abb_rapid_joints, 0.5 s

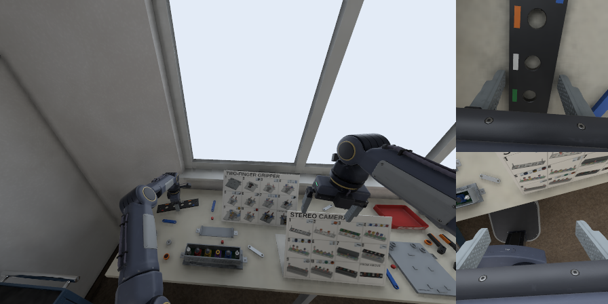R joints -13 8 5 91 -20 88 20, 400 -196 428, 0 0 -100, 0 -100 0, 110. L joints 34 71 15 42 -36 62 -79, 592 477 16, 0 0 -100, -90 -43 0, 67. Torso joints 597. Base. Camera 60 22 830, 81 20 -55, 24 -97 0
T_ROB_R: MoveAbsJ [-13.5,7.9,4.9,91.4,-19.7,87.5,20.4], vmax, fine, tool0;
T_ROB_R: g_MoveTo 110.0;
T_ROB_L: MoveAbsJ [34.1,71.0,14.7,42.1,-35.9,61.6,-78.9], vmax, fine, tool0;
T_ROB_L: g_MoveTo 66.6;
Set_torso [596.7];
Set_base [0.0,0.0,0.0];

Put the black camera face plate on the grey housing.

T_ROB_L: MoveAbsJ [34.1,71.4,14.6,41.6,-35.8,61.6,-79.0], vmax, fine, tool0;
T_ROB_L: g_MoveTo 26.6;
Set_base [0.0,-0.1,0.0];
